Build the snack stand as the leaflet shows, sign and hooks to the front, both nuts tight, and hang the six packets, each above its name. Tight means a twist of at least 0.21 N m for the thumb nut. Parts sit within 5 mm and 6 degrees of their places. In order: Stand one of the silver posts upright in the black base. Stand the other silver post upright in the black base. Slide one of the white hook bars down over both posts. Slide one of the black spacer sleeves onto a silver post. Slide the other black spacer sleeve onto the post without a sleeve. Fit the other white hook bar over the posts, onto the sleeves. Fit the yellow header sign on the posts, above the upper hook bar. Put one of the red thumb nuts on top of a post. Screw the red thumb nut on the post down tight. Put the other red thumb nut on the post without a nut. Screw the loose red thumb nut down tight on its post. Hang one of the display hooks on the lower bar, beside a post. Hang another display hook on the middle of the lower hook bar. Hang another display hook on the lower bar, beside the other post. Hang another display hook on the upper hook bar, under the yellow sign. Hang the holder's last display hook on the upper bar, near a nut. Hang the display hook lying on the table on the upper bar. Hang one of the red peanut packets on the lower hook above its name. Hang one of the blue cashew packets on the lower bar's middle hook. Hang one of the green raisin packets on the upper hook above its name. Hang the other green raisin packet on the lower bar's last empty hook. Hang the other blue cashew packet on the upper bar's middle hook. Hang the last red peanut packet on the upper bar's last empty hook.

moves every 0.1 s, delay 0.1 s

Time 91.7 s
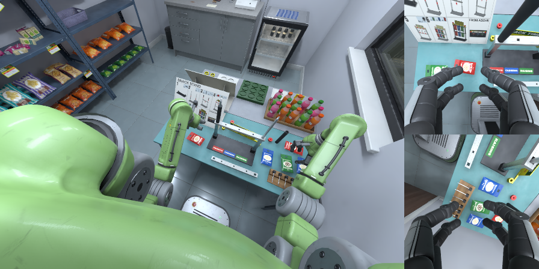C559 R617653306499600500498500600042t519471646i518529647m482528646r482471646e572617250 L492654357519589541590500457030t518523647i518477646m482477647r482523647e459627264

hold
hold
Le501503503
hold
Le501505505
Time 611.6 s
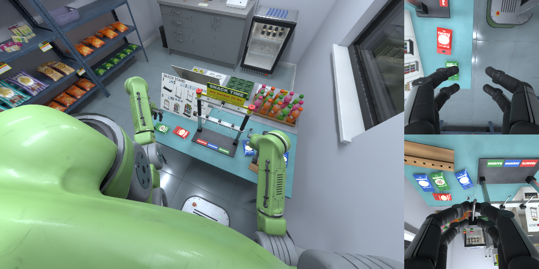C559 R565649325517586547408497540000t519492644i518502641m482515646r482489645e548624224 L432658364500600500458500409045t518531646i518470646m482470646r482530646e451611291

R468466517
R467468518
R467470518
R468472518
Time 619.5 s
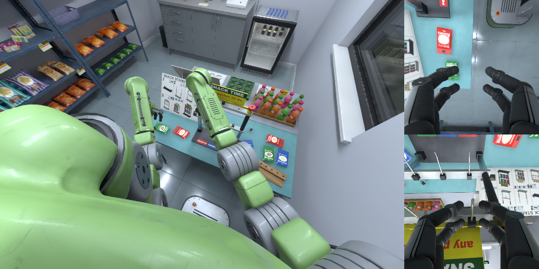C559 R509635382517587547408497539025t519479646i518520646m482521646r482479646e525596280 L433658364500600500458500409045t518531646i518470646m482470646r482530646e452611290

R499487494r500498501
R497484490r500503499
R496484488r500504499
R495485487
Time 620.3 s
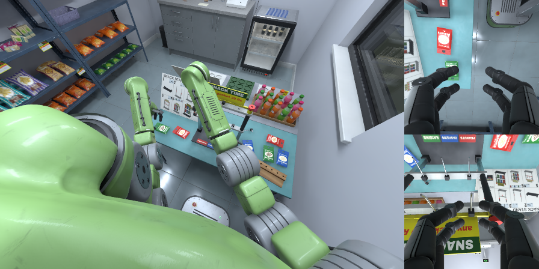C559 R506625375517586547408496539025t519479646i518520646m482521646r482478647e524594277 L433658364500600500458500409045t518531646i518470646m482470646r482530646e452611290

hold
hold
R500499498
hold
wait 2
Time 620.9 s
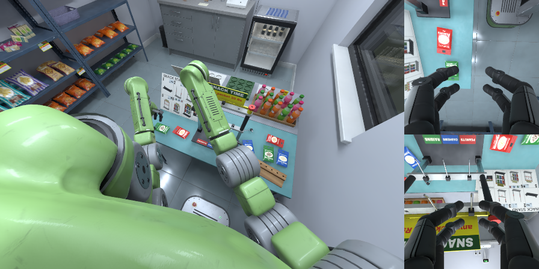C559 R506624374517587547408496540025t519479646i518520646m482521646r482478647e524594276 L433658364500600500458500409045t518531646i518470646m482470646r482530646e452611290

R507499490t500504500i500497500m500496500r500505499
R515498481t500505498i500492498m500492498r500509497
R523497473t500501500i500499500m500499500r500502500
R528496468499501501500t500502499i500497499m500497499r500503499
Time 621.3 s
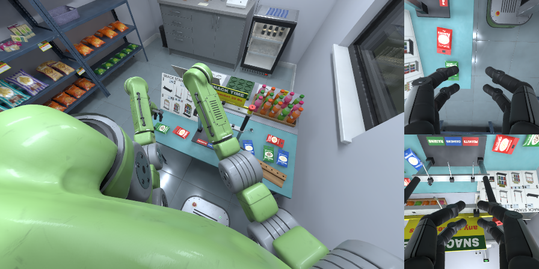C559 R509624369517587547408496539017t519483646i518516645m482516645r482484645e526596273 L433659364500600500458500409045t518531646i518470646m482470646r482530646e452611290

R534497468497502501500t500509497i500488495m500487495r500513495
R538497470496503500500t500501500i500499500m500499500r500502500
R541499472495503500500t500506498i500490497m500491497r500510497
R542500472495504500500t500495502i500507503m500507503r500492503
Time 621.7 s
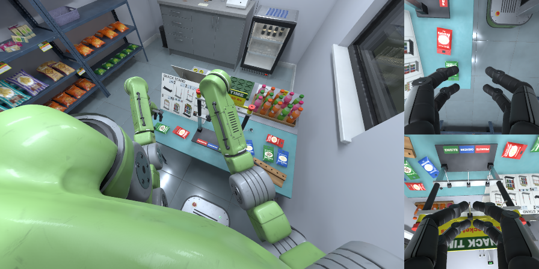C559 R523623356517588544409496542008t519487645i518511644m482511644r482490644e533601263 L433658364500600500458500409045t518531646i518470646m482470646r482530646e452611290

R542499471495504500500t500496502i500506503m500506503e517507485 Le500499501
R541499471495504501500e515509487 Le500498500
R541500472494505501500
R542502474494506501500
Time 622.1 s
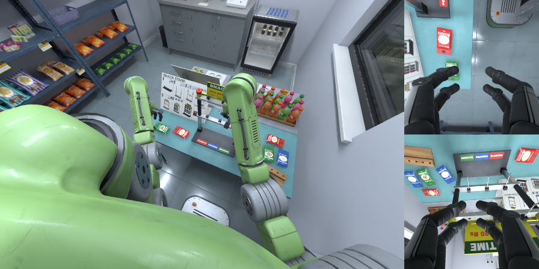C559 R539622344517591538411497546017t519483646i518516647m482516647r482484646e541604255 L433658364500600500458500409045t518531646i518470646m482470646r482530646e452610290

R539505478494508501500
R537508481495510502500
R535512485495512503500
R535516489494514503500
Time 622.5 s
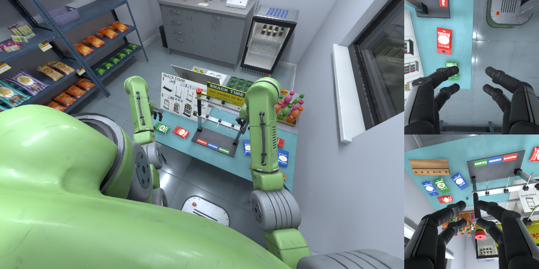C559 R555625335518594529418498557017t519483646i518516647m482517647r482483646e546603250 L432658364500600500458500409045t518531646i518470646m482470646r482530646e451610290

R535518491494516503500
R535520492495516504500
R532522494496516505500
R530523497496516504500
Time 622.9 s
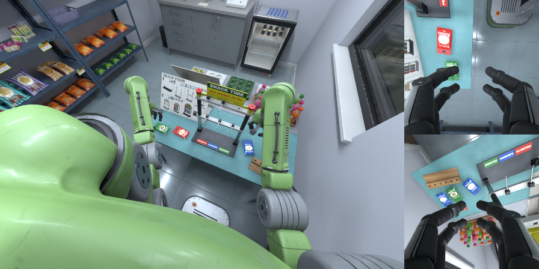C559 R569633331517597517433499574018t519483646i518516647m482517647r482483646e550603249 L432658364500600500458500409045t518531646i518470646m482470646r482530646e451610290

R527523503496516504500
R524523509496515505500
R521523513497515506500
R518524515498516506500
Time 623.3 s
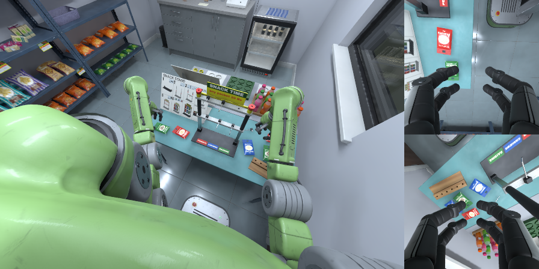C559 R580644333513599507451500587018t519483646i518516647m482517647r482483646e555603255 L432658364500600500458500409045t518531646i518470646m482470646r482530646e451610290

R517525516498516506500
R518525516498515506500
R516523515499513506500
R513519513499512505500
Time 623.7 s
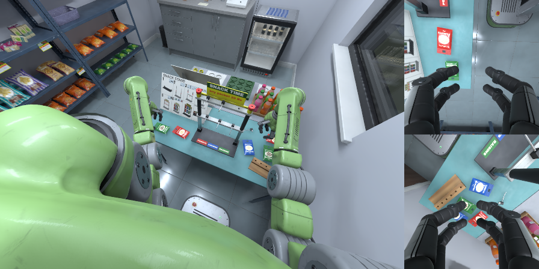C559 R587655340504600501473500596018t519483647i518516647m482517647r482483646e561602264 L432658364500600500458500409045t518531646i518470646m482470646r482530646e451610290

R509514510500509503500
R506508507500506502500
R503504502
R501500500501501500500
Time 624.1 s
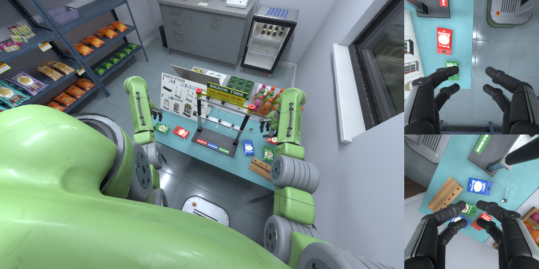C559 R591660344499600499484501599018t519483646i518516647m482517647r482483646e565600271 L432658364500600500458500409045t518531646i518470646m482470646r482530646e451610290

hold
hold
hold
hold
B506498500
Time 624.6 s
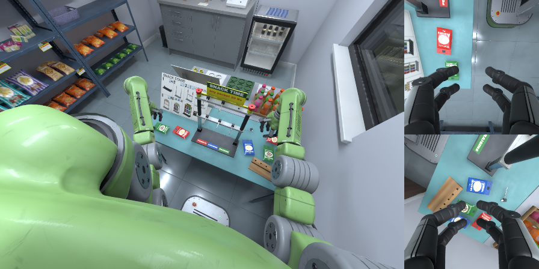C559 R591660344500600500485500599018t519483646i518516647m482517647r482483646e566601271 L432658364500600500458500409045t518531646i518470646m482470646r482530646e451610290

B516495500
B528491500
B537488500
B544486500
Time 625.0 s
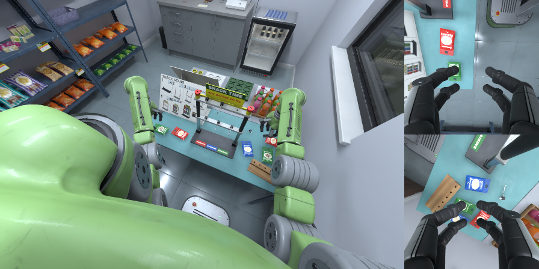C559 R592659345500600500485500599018t519483646i518516647m482517647r482483646e568601274 L433658365501600500458501409045t518531646i518470646m482470646r482530646e454610293

B547485500
B547485500
R498498497 B544486500
B537488500
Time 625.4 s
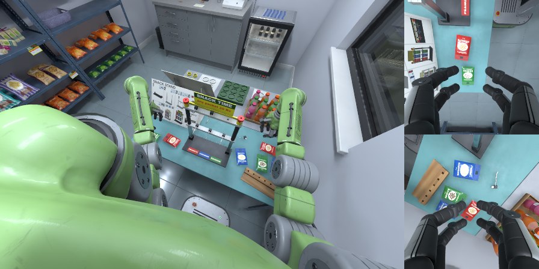C559 R591661344499600499485501599018t519483646i518516647m482517647r482483646e565600270 L432658364500600500458500409045t518531646i518470646m482470646r482530646e450610289

B528491500
B517494500
hold
hold
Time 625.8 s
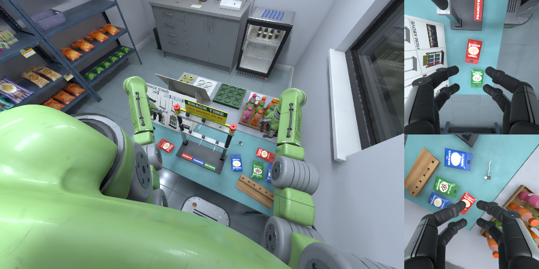C560 R590660343499600499484500599018t519483646i518516647m482517647r482483646e564601269 L431658363500600500458500409045t518531646i518470646m482470646r482530646e450610288

hold
hold
hold
hold
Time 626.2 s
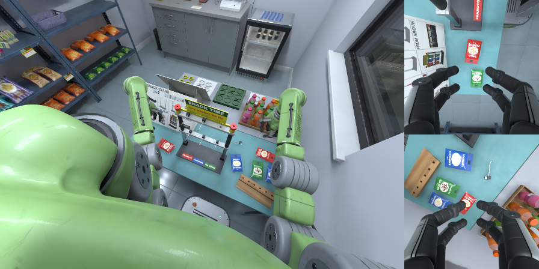C559 R591660344500600500485500599018t519483646i518516647m482517647r482483646e566601271 L432658364501600500458500409045t518531646i518470646m482470646r482530646e452610291

hold
hold
hold
hold
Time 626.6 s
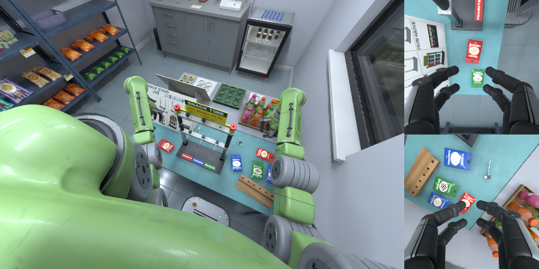C559 R591660344500600499485500599018t519483646i518516647m482517647r482483646e565601270 L432658364500600500458500409045t518531646i518470646m482470646r482530646e451610289

hold
R500502499 L501501499
R501507500e501506502 L501506500e500507502
R501513499e501513501 L501513500e500514501
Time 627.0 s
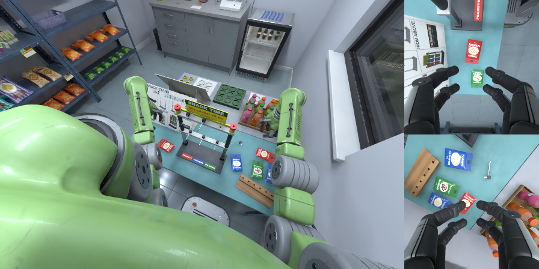C559 R591660344500600500485500599018t519483646i518516647m482517647r482483646e566601271 L432658364500600500458500409045t518531646i518470646m482470646r482530646e452610290

R501519498e500519501 L500519499e500519501
R500523499e500522501 L500523498e500522500
R500526498e500524501 L500526498e500524500
R500523498e500523501 L500523498e500524501
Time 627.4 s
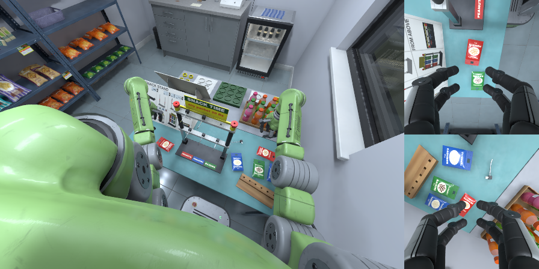C559 R591661344500600500485500599018t519483646i518516647m482517647r482483646e565601271 L432659364500600500458500409045t518531646i518470646m482470646r482530646e451611290

R500522499e501523501 L500521499e500523501
R500523499e501524502 L501522499e500523501
R500523499e501523501 L501523499e500523501
R501521499e501522501 L501521499e500523501
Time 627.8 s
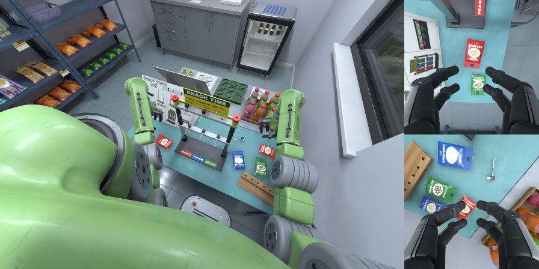C559 R591662344500600500484500599018t519483646i518516647m482517647r482483646e566601271 L432659364500600500458500409045t518531646i518470646m482470646r482530646e451611290

R501522498e501522501 L500521499e500523501
R500521498e500522501 L500521498e500522501
R500521499e500522501 L500521498e500522501
R500522499e500522502 L500522499e500522501
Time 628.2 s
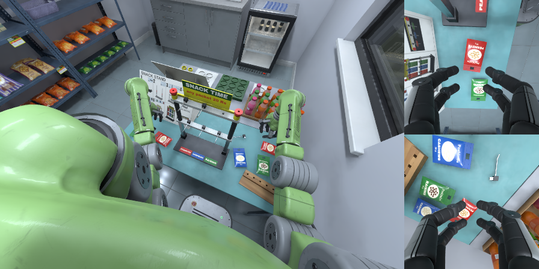C559 R591662344500600500485500599018t519483646i518516647m482517647r482483646e565601271 L432659364500600500458500409045t518531646i518470646m482470646r482530646e451611290

R500521499e501521501 L500521499e500522501
R500519499e500521501 L500520499e500521501
R500518498e500520501 L501518498e500520501
R500514498e501517501 L501513498e500517501
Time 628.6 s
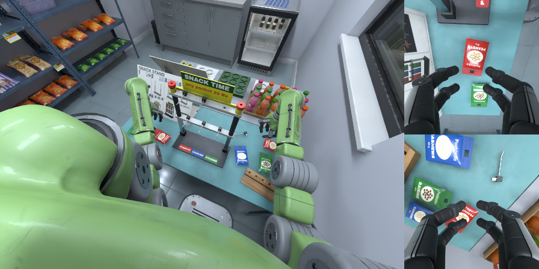C559 R591662344500600500485500599018t519483646i518516647m482517647r482483646e565601271 L432659364500600500458500409045t518531646i518470646m482470646r482530646e451611290

R501507499e501510502 L500506499e500510502
hold
hold
hold
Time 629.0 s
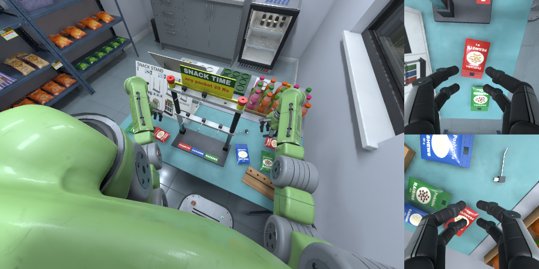C559 R591660344500600500485500599018t519483646i518516647m482517647r482483646e566601271 L432658364500600500458500409045t518531646i518470646m482470646r482530646e451611290

hold
R492503503
R484506508
R477508513
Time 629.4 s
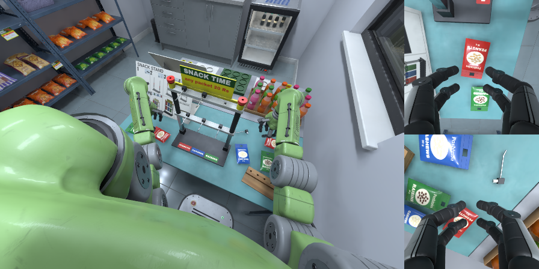C559 R589662345500600500484500599018t519483646i518516647m482517647r482483646e565601272 L432658364500600500458500409045t518531646i518470646m482470646r482530646e451611290

R473509515
R470511517
R470514518
R471516518
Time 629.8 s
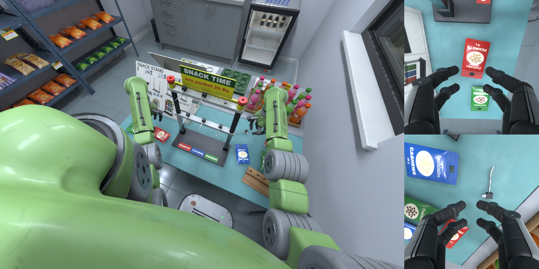C559 R578666353500600499485501599018t519483646i518516647m482517647r482483646e561601276 L432658364500600500458500409045t518531646i518470646m482470646r482530646e451611290

R473516516
R476516513
R479516509
R485513505
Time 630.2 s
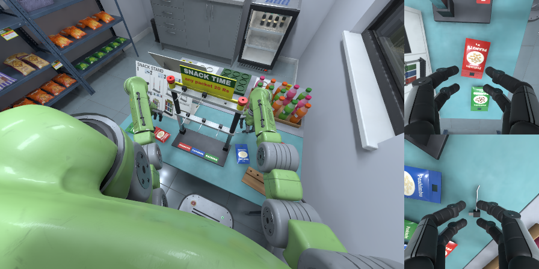C559 R567673360500600499485501599018t519483646i518516647m482517647r482483646e557600283 L432658364500600500458500409045t518531646i518470646m482470646r482530646e451611290

R490509503
R495505501
hold
hold
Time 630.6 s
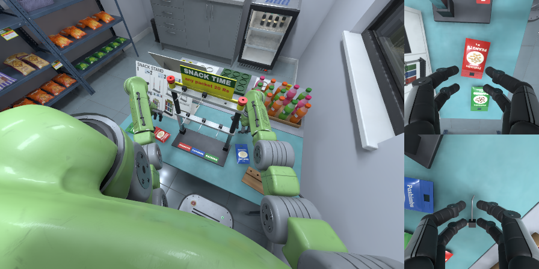C559 R563677361500600499485501599018t519483646i518516647m482517647r482483646e555601286 L432658364500600500458500409045t518531646i518470646m482470646r482530646e451611290

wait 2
Rt500501500i500499500m500499500r500501501
R500501499500501500500
R500503499r500501500
R500504499
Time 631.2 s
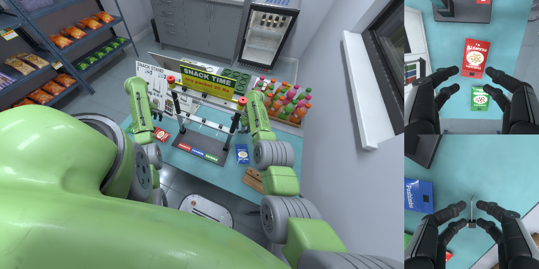C559 R563678362500600499485501599016t519484646i518516647m482516647r482484647e555601286 L432658364500600500458500409045t518531646i518470646m482470646r482530646e451611290

R500505499500501500500
R500505499
R500505499501501500500
R500505499
